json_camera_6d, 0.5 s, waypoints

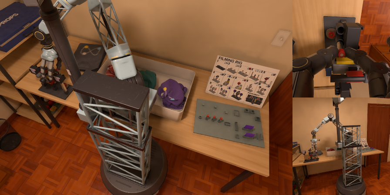R -630 -201 1335, -6 67 74, -37 67 -64, 8, tips 0 -17 175, 30 95 176, 0 15 178, -30 94 176. Base. Camera 1181, 0 -61 -79
{"arm": {"position": [-0.630, -0.201, 1.335], "rotation": [0.926, 0.312, -0.214, -0.374, 0.671, -0.640], "gripper": 0.008, "thumb": [0.000, -0.017, 0.175], "index": [0.030, 0.095, 0.176], "middle": [0.000, 0.015, 0.178], "ring": [-0.030, 0.094, 0.176]}, "base": [0.000, 0.000, 0.000]}

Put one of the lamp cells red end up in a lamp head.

{"arm": {"position": [-0.629, -0.196, 1.339], "rotation": [0.926, 0.312, -0.214, -0.374, 0.671, -0.641], "gripper": 0.000, "thumb": [0.000, -0.009, 0.173], "index": [0.030, 0.095, 0.176], "middle": [0.000, 0.003, 0.174], "ring": [-0.030, 0.094, 0.176]}, "base": [0.000, 0.000, 0.000]}
